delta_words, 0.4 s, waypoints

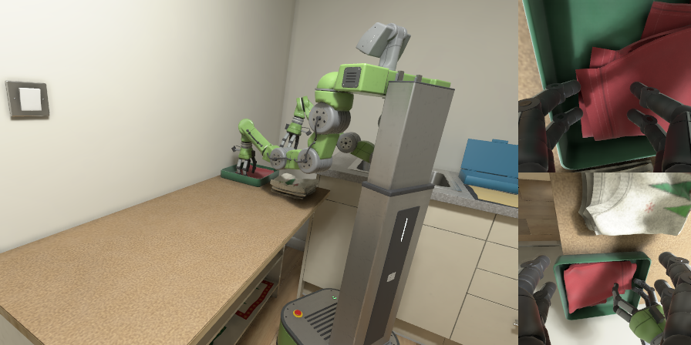R 181 279 1437, -21 97 -9, -40 -16 -90, 125, tips 18 -71 147, 18 70 147, -18 71 147, -18 -70 147. L -27 420 1428, 8 99 15, 47 -17 87, 56, tips 18 36 147, 18 -35 147, -18 -35 147, -18 37 146. Base. Camera 466, 3 28 96, 100 -10 0

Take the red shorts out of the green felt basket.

R left 1 away 1 tipright 1 close 1t500500500i500500500m500500500r500501500 L left 11 down 1 near 22 tipaway 0 open 1t500500500i500499499m500497500r500500500 B500500500
